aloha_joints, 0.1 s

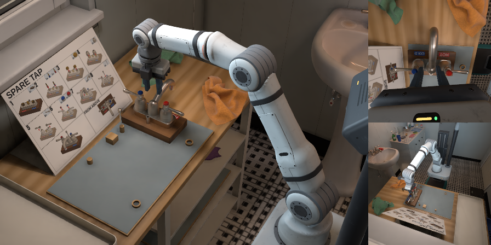R joints 8 31 74 -6 75 75, 661 -106 154, 1 -10 -99, -99 -15 1, 32. Torso joints 296. Base. Camera -123 968 1215, 39 -63 -67, -84 -54 1
[0.139, 0.535, 1.284, -0.102, 1.301, 1.309, 0.29, 0.296, 0.000, 0.000, 0.000]

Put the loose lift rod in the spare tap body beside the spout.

[0.066, 0.531, 1.272, -0.192, 1.278, 1.275, 0.29, 0.296, 0.000, 0.000, 0.000]
